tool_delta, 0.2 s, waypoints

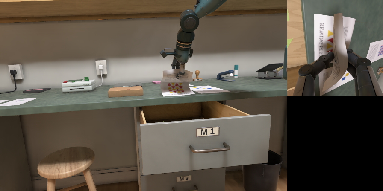R 142 62 779, -11 88 47, -21 -48 85, 0, tips 0 -8 122, 10 6 122, -10 5 122. Camera 336, -1 18 98, 100 5 0

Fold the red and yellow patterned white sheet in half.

R501491511483498503500t500503499i500497499m500497499
